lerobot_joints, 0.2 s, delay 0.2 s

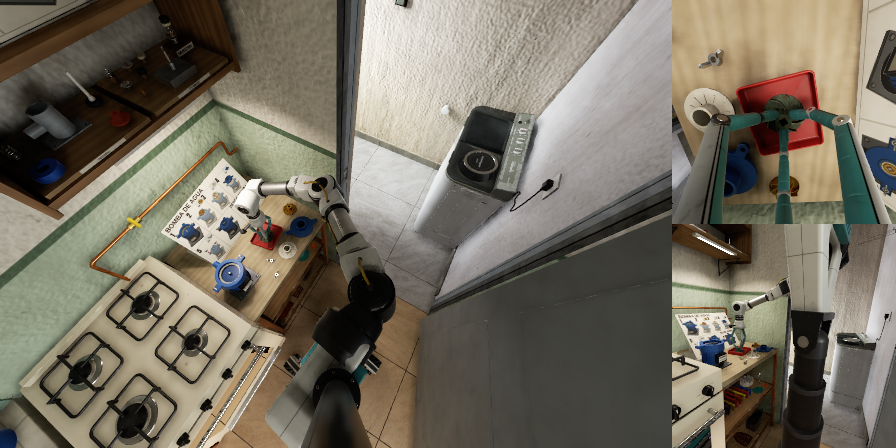R joints 75 37 -103 58 -89 65 -133, 625 -260 837, 0 0 -100, 91 -42 0, 19, tips 0 -16 199, 13 7 199, -14 8 199. Torso joints 481. Base. Camera 19 -59 1986, 28 -36 -89, -78 -62 0
{"j1.pos": 75.4, "j2.pos": 36.9, "j3.pos": -103.2, "j4.pos": 58.0, "j5.pos": -89.1, "j6.pos": 65.0, "j7.pos": -132.7, "grip.pos": 11, "thumb_x.pos": 0.0, "thumb_y.pos": -16.3, "thumb_z.pos": 198.9, "index_x.pos": 13.4, "index_y.pos": 7.0, "index_z.pos": 198.9, "middle_x.pos": -13.7, "middle_y.pos": 7.9, "middle_z.pos": 198.7, "t1.pos": 481.0, "forward.pos": 0.0, "left.pos": 0.0, "turn_left.pos": 0.0}

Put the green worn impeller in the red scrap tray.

{"j1.pos": 74.8, "j2.pos": 36.6, "j3.pos": -103.1, "j4.pos": 57.3, "j5.pos": -89.2, "j6.pos": 64.5, "j7.pos": -133.0, "grip.pos": 2, "thumb_x.pos": 0.0, "thumb_y.pos": -1.9, "thumb_z.pos": 194.5, "index_x.pos": -6.1, "index_y.pos": -5.2, "index_z.pos": 190.9, "middle_x.pos": 5.1, "middle_y.pos": -3.6, "middle_z.pos": 190.7, "t1.pos": 481.0, "forward.pos": 0.0, "left.pos": -0.1, "turn_left.pos": 0.0}
